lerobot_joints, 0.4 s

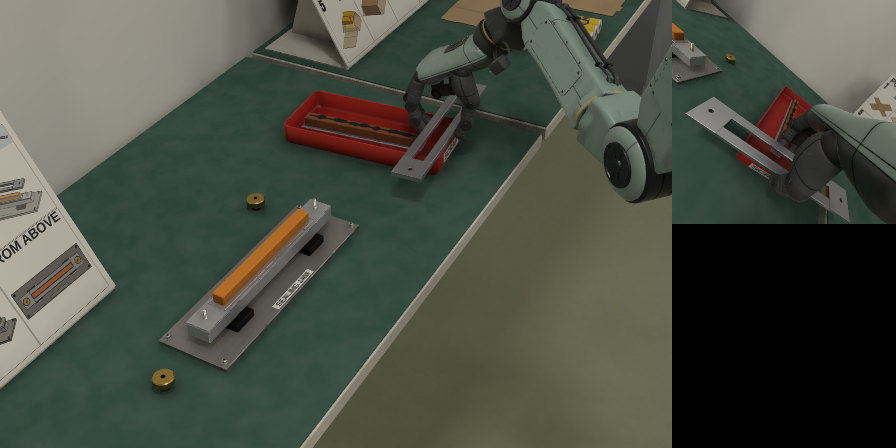R joints 25 15 91 26 -80 -45, 627 -141 905, 0 -1 -100, 93 37 0, 43, tips 19 25 148, 31 86 150, 8 86 149, -13 52 68. Torso joints 740. Camera -263 871 1737, 60 -52 -61, -68 -74 -4
{"j1.pos": 24.8, "j2.pos": 15.5, "j3.pos": 91.4, "j4.pos": 26.0, "j5.pos": -80.1, "j6.pos": -44.7, "grip.pos": 37, "thumb_x.pos": 19.3, "thumb_y.pos": 24.7, "thumb_z.pos": 148.3, "index_x.pos": 30.8, "index_y.pos": 86.3, "index_z.pos": 149.7, "middle_x.pos": 7.8, "middle_y.pos": 86.4, "middle_z.pos": 149.3, "ring_x.pos": -13.4, "ring_y.pos": 51.6, "ring_z.pos": 67.7, "t1.pos": 739.7}

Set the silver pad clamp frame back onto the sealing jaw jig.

{"j1.pos": 24.2, "j2.pos": 16.4, "j3.pos": 96.6, "j4.pos": 25.5, "j5.pos": -85.6, "j6.pos": -41.3, "grip.pos": 24, "thumb_x.pos": 21.4, "thumb_y.pos": 43.7, "thumb_z.pos": 144.8, "index_x.pos": 29.8, "index_y.pos": 76.3, "index_z.pos": 147.7, "middle_x.pos": 7.4, "middle_y.pos": 77.1, "middle_z.pos": 146.9, "ring_x.pos": -13.4, "ring_y.pos": 50.9, "ring_z.pos": 68.1, "t1.pos": 739.7}
